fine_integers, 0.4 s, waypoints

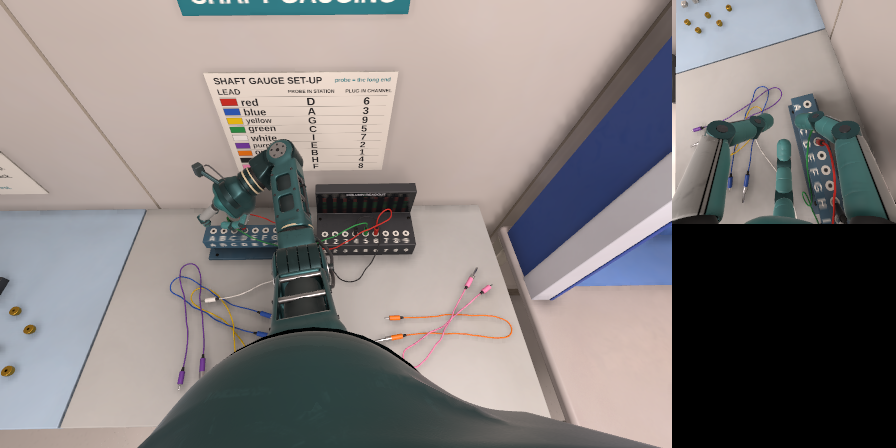R 588 185 1082, 14 60 -78, 60 -68 -42, 31, tips 0 -23 153, 21 12 152, -20 12 152. Base. Camera 100 -14 1705, 55 -11 -83, -20 -98 0
58762,18469,108204,-24152,-7469,-4400,3059,0,-2332,15286,2067,1194,15221,-2043,1180,15209,0,0,0

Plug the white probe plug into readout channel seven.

51600,20805,105481,-23554,-2410,-1960,3046,0,-2316,15282,2111,1209,15249,-2078,1232,15220,11,0,0
